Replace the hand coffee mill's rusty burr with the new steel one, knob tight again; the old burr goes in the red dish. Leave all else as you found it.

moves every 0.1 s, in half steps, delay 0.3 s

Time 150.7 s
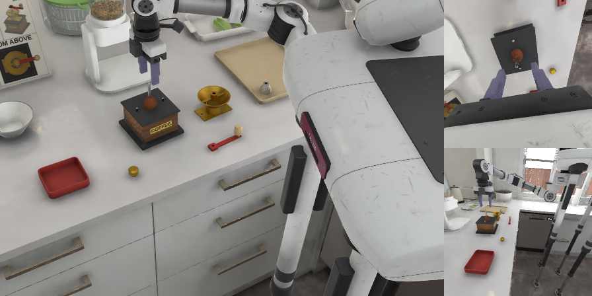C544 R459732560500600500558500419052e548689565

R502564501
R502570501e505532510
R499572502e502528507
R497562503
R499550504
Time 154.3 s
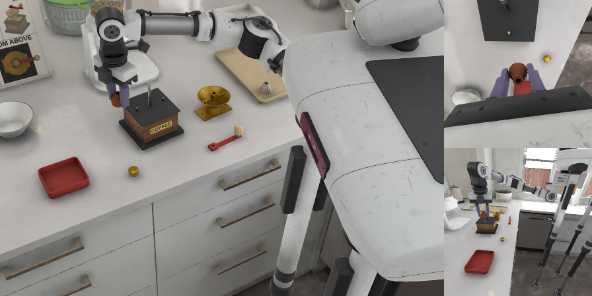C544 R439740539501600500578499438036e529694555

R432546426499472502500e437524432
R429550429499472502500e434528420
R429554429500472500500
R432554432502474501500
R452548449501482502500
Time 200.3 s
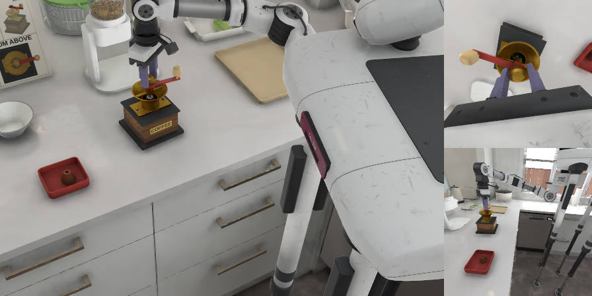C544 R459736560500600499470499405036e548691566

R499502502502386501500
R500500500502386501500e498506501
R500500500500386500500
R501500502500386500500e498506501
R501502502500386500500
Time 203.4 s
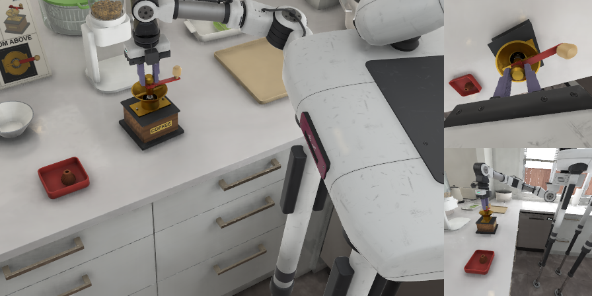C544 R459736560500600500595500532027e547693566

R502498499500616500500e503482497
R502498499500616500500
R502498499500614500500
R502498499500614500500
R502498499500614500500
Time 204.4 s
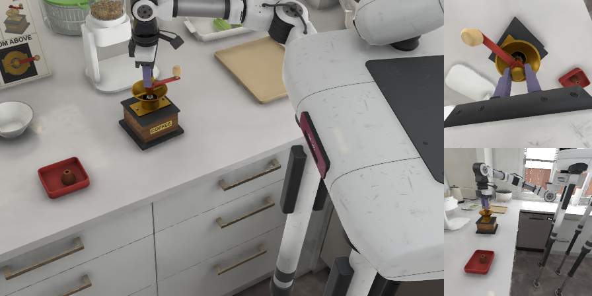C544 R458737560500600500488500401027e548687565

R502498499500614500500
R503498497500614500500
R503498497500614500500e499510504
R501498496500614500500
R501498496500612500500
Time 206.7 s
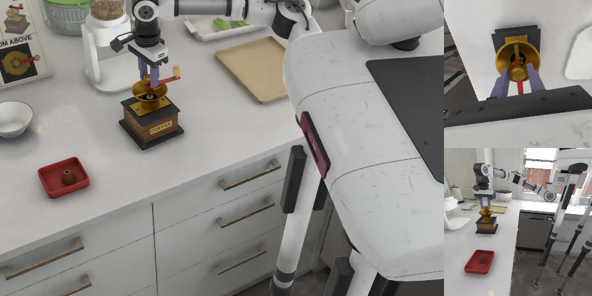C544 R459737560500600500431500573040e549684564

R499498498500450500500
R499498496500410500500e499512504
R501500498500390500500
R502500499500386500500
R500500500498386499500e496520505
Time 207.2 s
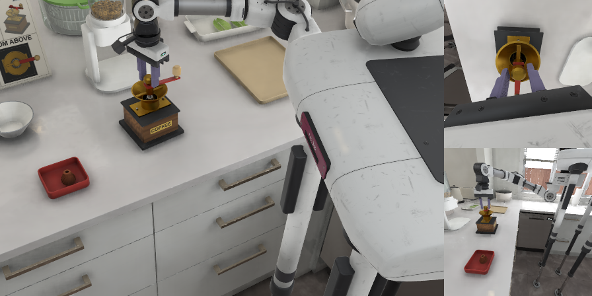C544 R459736560500600500417500556036e549685564

R500500500500386500500
R500500500500386500500e495514503
R500500500500386500500
R500500500500386500500e496510501
R498500499500386500500
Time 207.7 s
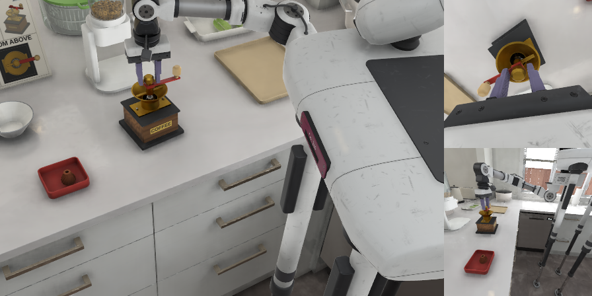C544 R459736560500600500413499451036e549690566

R500498500502386501500
R500500500500386500500e498510501
R501502502500386500500
R500500500500386500500
R500502500500386500500e498512501
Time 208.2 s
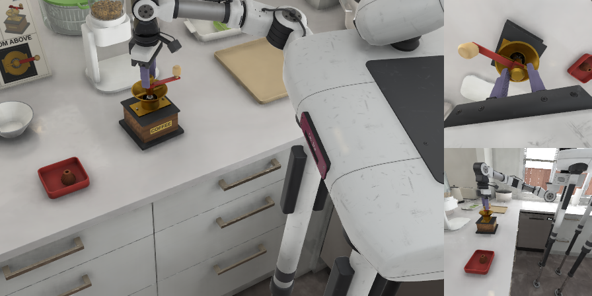C544 R459736560500600500485500401036e547694566

R500502500502386501500
R500500500502386501500e496506501
R500500500500386500500
R500500500500386500500e496508501
R500502500500386500500
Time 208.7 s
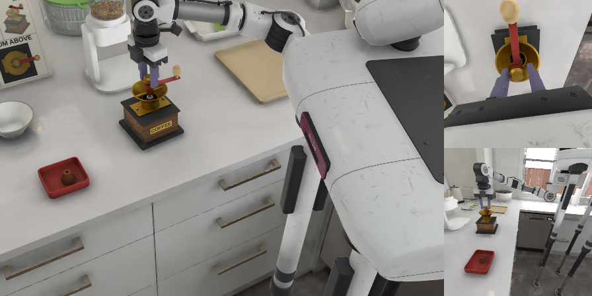C544 R459736560500600500576500434036e547696567

R500500500500386500500e502504501
R500500500500386500500e504486499
R499498502500386500500e507478498
R500500500500386500500
R500500500500386500500e504506501
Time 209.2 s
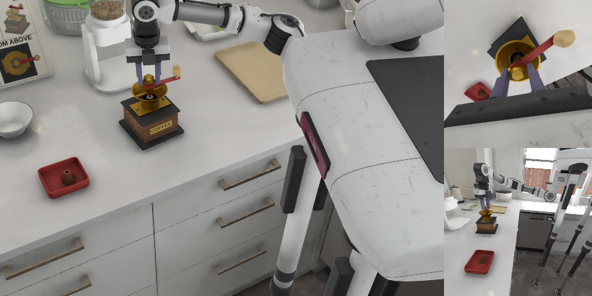C544 R459737560500600500596500529036e546699567

R500502500500396500500
R501500502500436500500
R500500500500476500500
R500500500
R500500500500500500484
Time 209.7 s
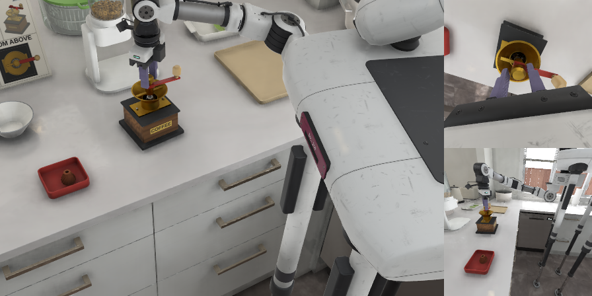C544 R459737560500600500532500595036e547697567

hold
hold
hold
hold
hold
R500500500500510500500
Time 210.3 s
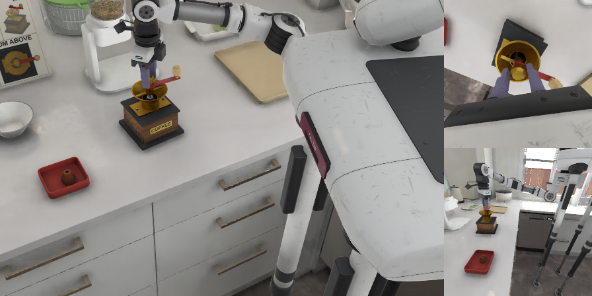C544 R459737560500600500528500596028e547698567

R500500500500548500490e504490499
R498500499500588500500
R500500500500610500500
R500500500500614500500e502490499
R500500500500614500500
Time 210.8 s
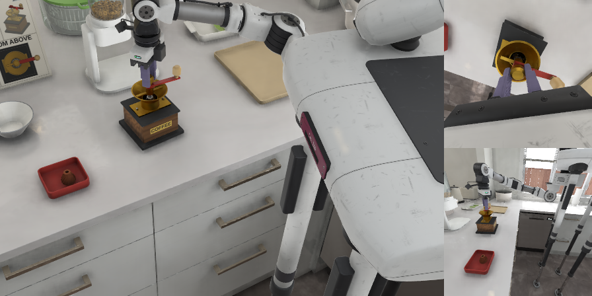C544 R459737560500600500540500592027e547697567

R500500500500614500500e503482497
R500500500500614500500
R502500501500614500500
R502500501500614500500e502488499
R502500499500616500500
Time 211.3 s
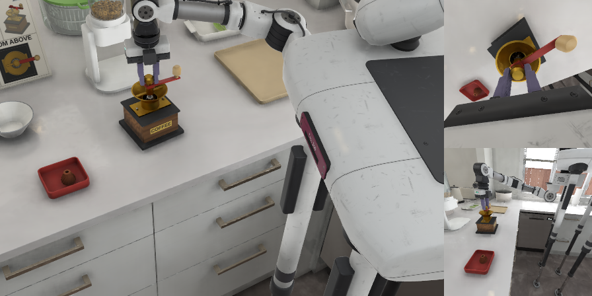C544 R459737560500600500599500517027e547695567

R502500499500616500500e503480497
R502500499500614500500
R502500499500614500500
R504500499501614498500e503484497
R505500497501614498500
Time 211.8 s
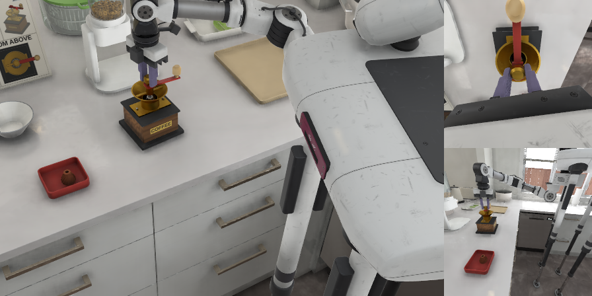C544 R458737560500600500559500419027e548691566

R505500497500614500500e506478495
R503500497500614500500
R503500497499614498500e502478492
R504498495498614499500
R504498495498612499500e504478493
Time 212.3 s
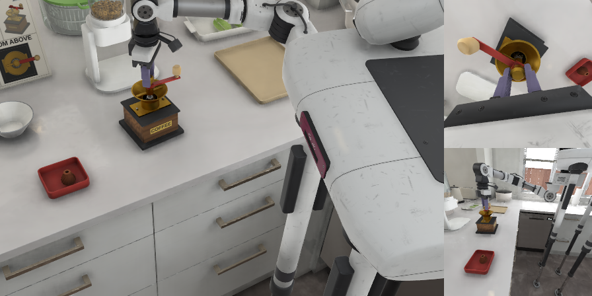C544 R458737560499600500472500404027e549687565

R504498495498612499500e502494499
R504498495500614500500
R504498495500614500500
R502498494500614500500e501506502
R502498494500614500500
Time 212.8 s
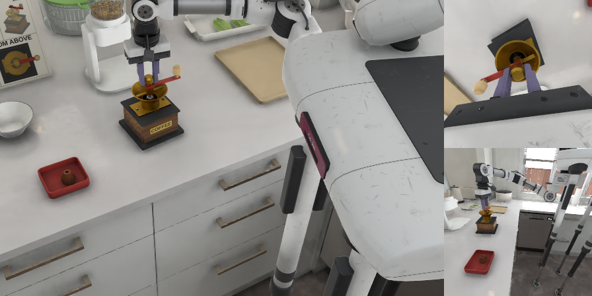C544 R459737561500600500404500472027e549683564

R502498494498604499500
R501498496500564500500
R499498496500524500500
hold
hold
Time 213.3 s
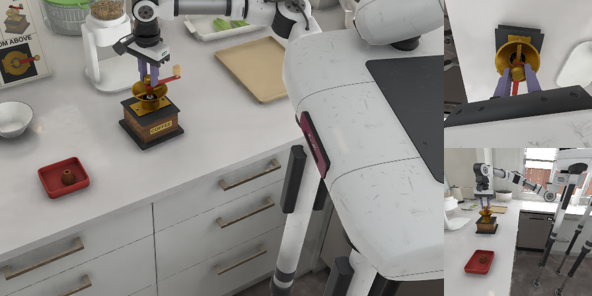C544 R459737561500600500424500565027e549683564

R499498496500498500514
R499498496500498500509
hold
hold
R501500498500488500500
R500502500500450500500
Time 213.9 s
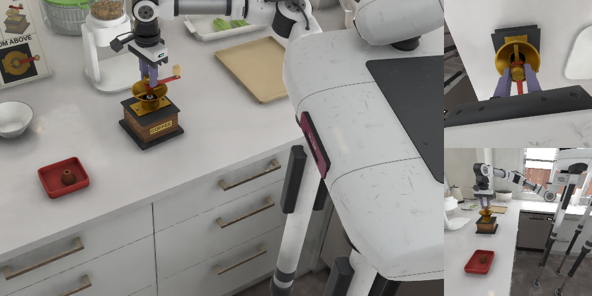C544 R459737560500600500431500573032e549683564

R502502501500412500500e500516506
R500502500498390499500
R500500500500386500500e498520506
R498500499500386500500
R500500500500386500500e499514504
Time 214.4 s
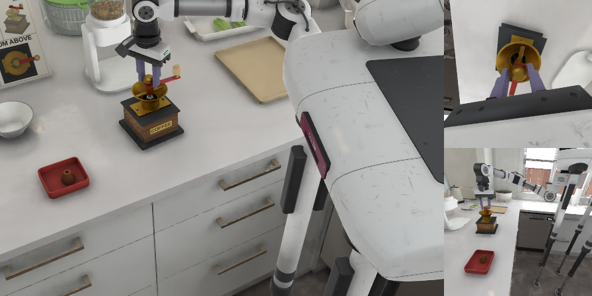C544 R459737560500600500404500529036e549686565

R500500500500386500500
R500502500500386500500
R500502500500386500500e495516503
R500500500500386500500
R500498500500386500500e496508501
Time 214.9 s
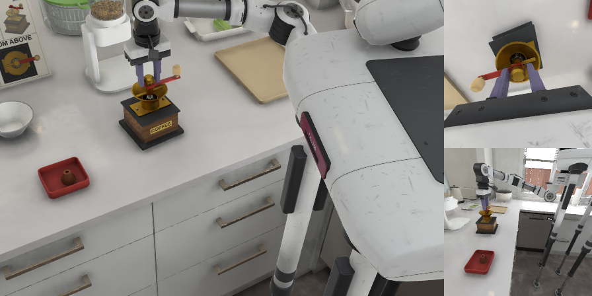C544 R459737560500600500418500442036e548690566

R498500499500386500500
R500500500500386500500e496510501
R500502500500386500500
R500500500502386501500e498508501
R500500500502386501500
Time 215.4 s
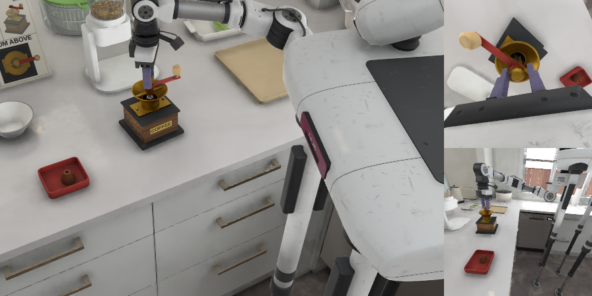C544 R459737560500600499505499400036e547694566

R500498500500386500500e496508501
R500500500500386500500
R500500500500386500500e502504501
R502502501500386500500
R502500501500386500500
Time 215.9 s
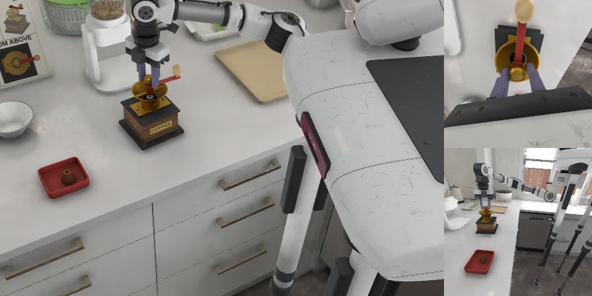C544 R459737560500600500587500451036e547697567

R500500500500386500500e498508501
R500500500500386500500e500496500
R500498500502386501500e509476498
R500498500500386500500
R500498500500396500500e500500500
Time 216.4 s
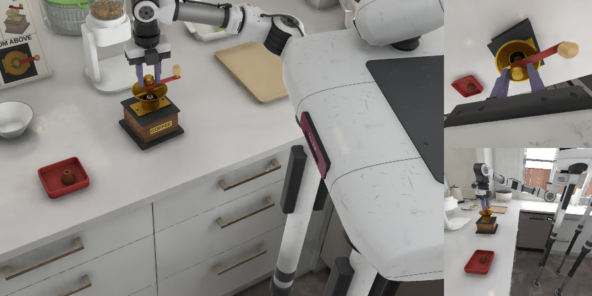C544 R459737560500600500588500547036e547699567

R500500500500436500500
R501500502500476500500
R500500500500496500500
R500500500500500500484
hold
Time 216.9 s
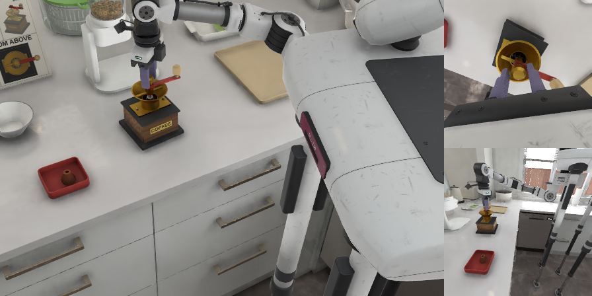C544 R459736560500600500529500596036e547697567

hold
hold
hold
hold
R499500498500510500500
R499500498500548500500e501492498
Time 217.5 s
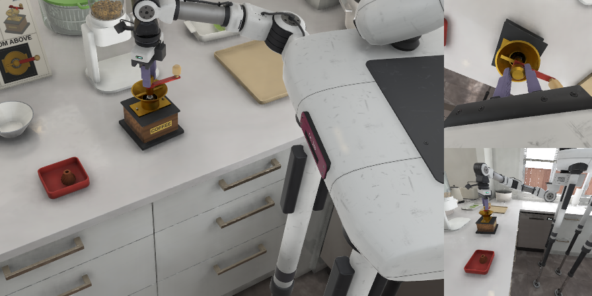C544 R459736560500600501528499596027e547697567

R498500499500588500490
R499500498500610500500e501490498
R499500498500616500500
R501500498500616500500e501488498
R500500500500614500500e505484497
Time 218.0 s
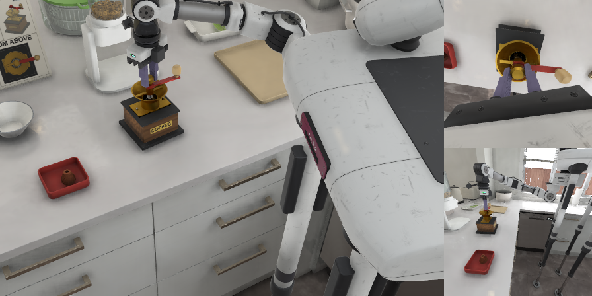C544 R459736560500600500564499577027e547696567

R502500501500614500500
R502500499500614500500e502488499
R502500499500614500500
R502500499500614500500e503482497
R502500499500614500500
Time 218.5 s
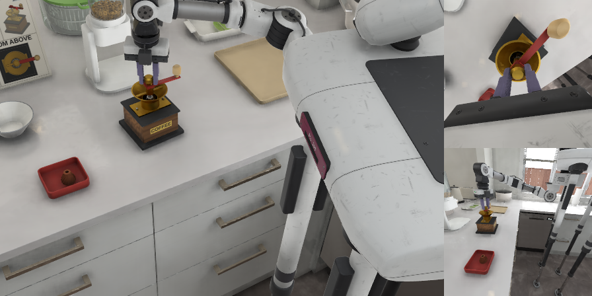C544 R459736560500600500599500486027e547694566

R502500499500614500500e505484497
R504500499500614500500
R505500497500614500500e507478496
R505500497501614498500
R505500497501614498500e504476493
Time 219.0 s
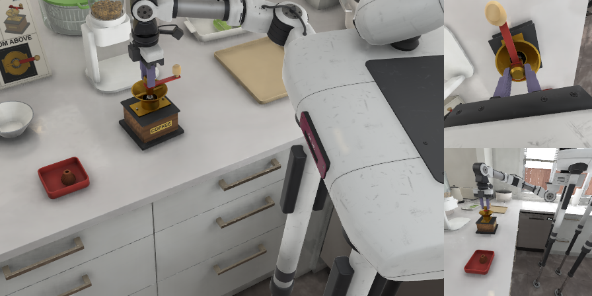C544 R458737560500600500542500409027e548690566

R505500497501614498500
R504502495498614499500e504480495
R504502495498614499500
R504502495498614499500e504494499
R504502495498614499500
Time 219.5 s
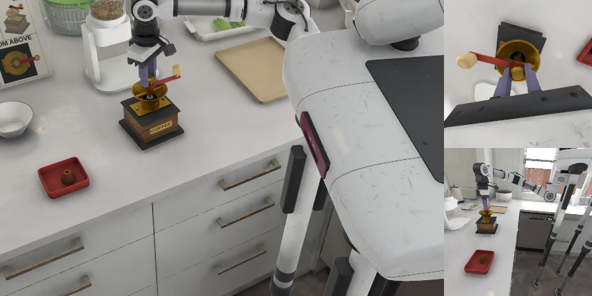C544 R458737561499600500445500416027e549685564

R504502495498614499500
R504502495498614499500e501510504
R504502495498612499500
R502502494498612499500
R501502496498604499500
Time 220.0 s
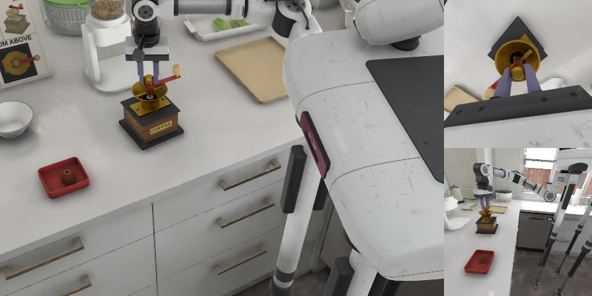C544 R459737561500600500400500502027e549683564

R501502496500566500500
hold
hold
R500500500500500500500
hold
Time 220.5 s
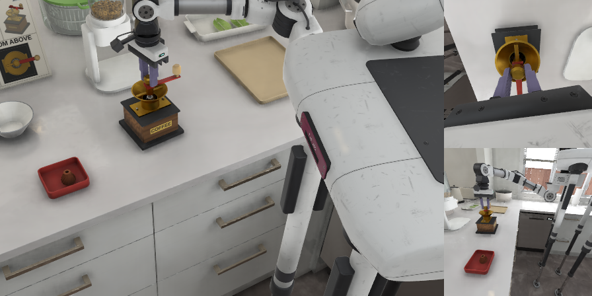C544 R459737561500600500431500572027e549683564

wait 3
R500500500500500500514
R500500500500500500509
hold
hold
R501500498500478500500
R499502498500436500500
R499502498500402500500e496518505
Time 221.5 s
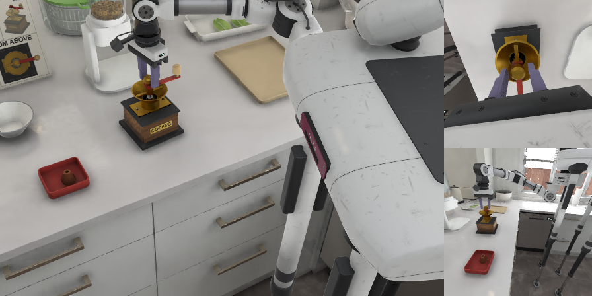C544 R459737561500600500431500573036e549683564

R499502498498388499500
R500500500500386500500e496516505
R502500501500386500500
R502500501500386500500e501514504
R500500500500386500500
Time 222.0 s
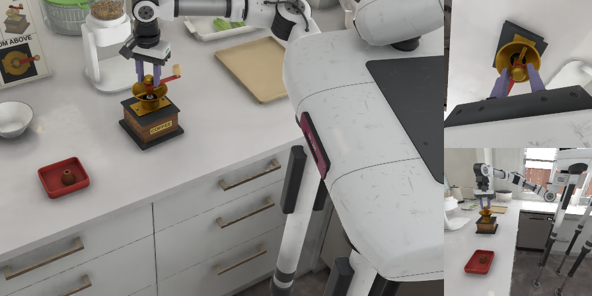C544 R459737560500600500403500523036e549686565

R500500500500386500500
R500500500500386500500e495516503
R500502500500386500500
R500500500500386500500e496510501
R500500500500386500500
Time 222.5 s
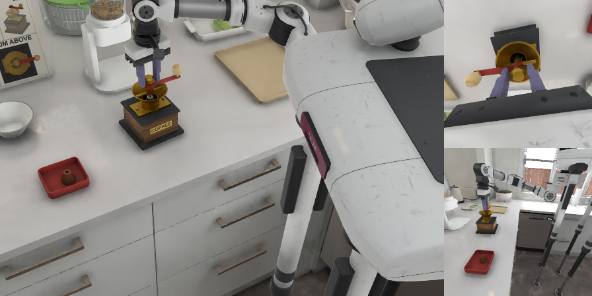C544 R459737560500600500429499430036e548691566

R500498500502386501500e498508501
R500500500500386500500
R500498500500386500500e496506501
R500500500500386500500
R500500500502386501500e498506501
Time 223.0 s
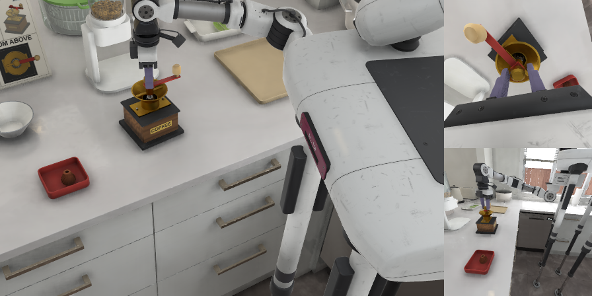C544 R459737560500600500521500402036e548694567

R500502500500386500500
R498500501500386500500e500506500
R499500502500386500500
R500500500502386501500
R501500498500386500500e498510501
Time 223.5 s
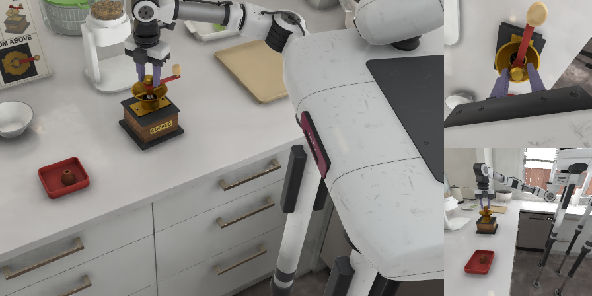C544 R459737560500600500594500466036e547697567

R501502498500386500500e502500501
R500500500500386500500e504484499
R500500500500386500500e504486499
R502498501500408500500
R502502501500450500500
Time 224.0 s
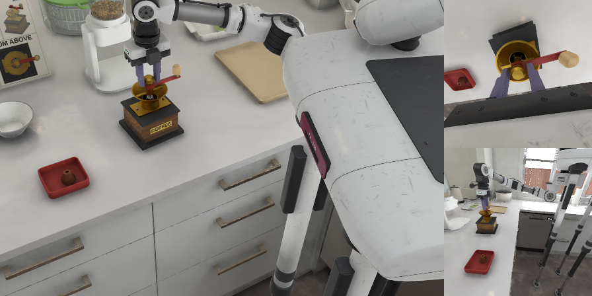C544 R459737560500600500573500569036e547698567

R500500500500484500500
R500500500
R500500500500500500464
hold
hold
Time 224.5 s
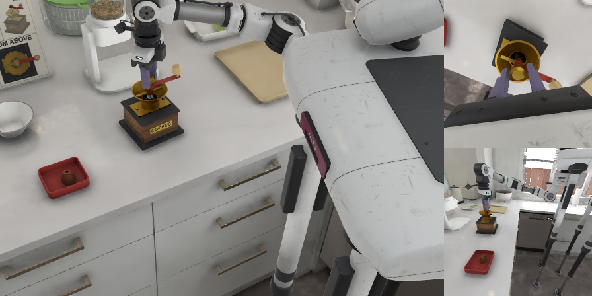C544 R459737560500600500528500596036e547698567

hold
hold
hold
R500500500500520500500e502492499
R500500500500562500500
R500500500500596500500e502488499
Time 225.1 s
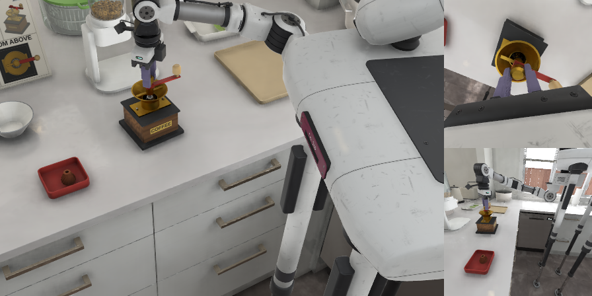C544 R459737560500600500528500596027e547698567

R500500500500610500500
R500500500500612500500e501488498
R502500501500612500500
R502500501500612500500e505484497
R502500501500612500500
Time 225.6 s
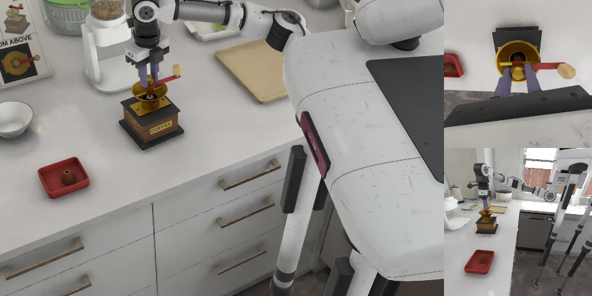C544 R459737560500600500575500566027e547696567

R502500501500612500500e503484497
R502500501500610500500
R502500501500610500500e505484497
R502500501500612500500
R504500501500612500500e505484497
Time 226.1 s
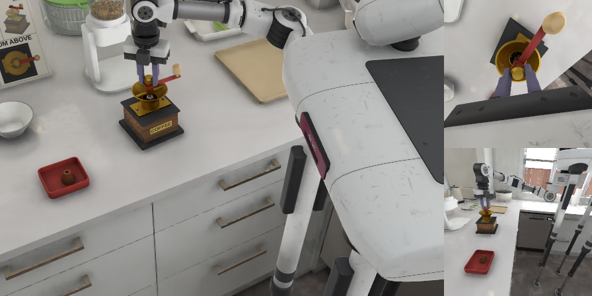C544 R459737560500600500593500464027e548692566

R504500499500612500500
R504500499500612500500e505482497
R504500499500612500500
R505500497501612498500e502480494
R505500497501612498500
